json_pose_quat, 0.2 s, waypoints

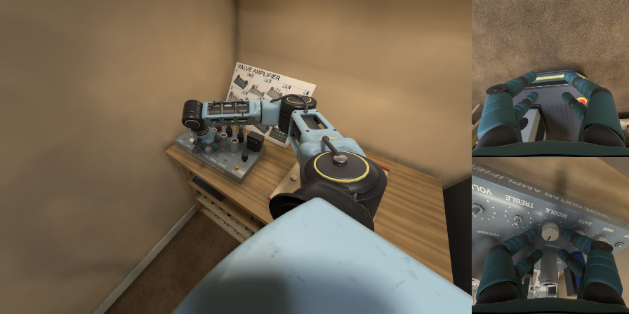R 521 -333 899, 18 -28 -94, 88 48 2, 35, tips 19 -27 131, 19 25 131, -19 20 130, -19 -20 130. L 51 316 418, -10 0 -99, 98 -17 -10, 40, tips 19 28 131, 19 -28 131, -19 -28 131, -19 27 131. Base. Head -47 50. Camera 104 -56 1398, 44 -47 -77, -73 -68 0
{"right": {"position": [0.521, -0.333, 0.899], "rotation": [0.151, 0.505, 0.846, -0.078], "gripper": 0.035, "thumb": [0.019, -0.027, 0.131], "index": [0.019, 0.025, 0.131], "middle": [-0.019, 0.020, 0.130], "ring": [-0.019, -0.020, 0.130]}, "left": {"position": [0.051, 0.316, 0.418], "rotation": [0.033, -0.765, -0.643, 0.038], "gripper": 0.040, "thumb": [0.019, 0.028, 0.131], "index": [0.019, -0.028, 0.131], "middle": [-0.019, -0.028, 0.131], "ring": [-0.019, 0.027, 0.131]}, "base": [0.000, 0.000, 0.000], "head": [-0.822, 0.874]}

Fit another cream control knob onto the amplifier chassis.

{"right": {"position": [0.522, -0.334, 0.898], "rotation": [0.150, 0.504, 0.847, -0.079], "gripper": 0.033, "thumb": [0.018, -0.024, 0.131], "middle": [-0.019, 0.023, 0.131], "ring": [-0.019, -0.023, 0.131]}, "left": {"rotation": [0.035, -0.767, -0.640, 0.040], "thumb": [0.019, 0.028, 0.130], "index": [0.019, -0.028, 0.132], "middle": [-0.019, -0.028, 0.132], "ring": [-0.019, 0.028, 0.132]}, "head": [-0.819, 0.873]}
